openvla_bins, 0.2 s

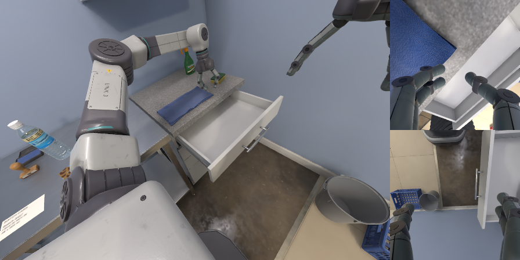R 286 -115 265, 18 67 72, -66 -46 60, 126, tips 0 -75 146, 12 74 147, -12 74 147. L 82 -238 709, 29 71 64, 93 -6 -36, 31, tips 0 25 145, 12 -23 146, -12 -23 147. Camera 1317, -18 -67 -72

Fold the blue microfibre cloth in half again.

128 128 128 128 128 128 255 128 128 128 128 128 128 128 128 128 121 122 134 123 107 111 62 128 128 128 128 128 128 128 128 128
